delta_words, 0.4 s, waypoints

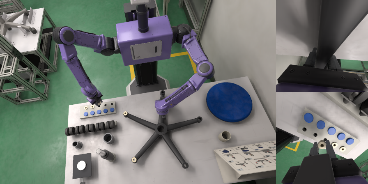R -394 1123 492, 0 100 0, -68 0 -74, 28. L 68 1183 507, 6 83 56, -99 0 10, 36. Base. Camera 1211, -8 89 45, 100 9 0

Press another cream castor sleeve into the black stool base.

R right 100 up 34 near 2 cw 1 close 10 L left 100 near 13 ccw 27 close 10 B500500500
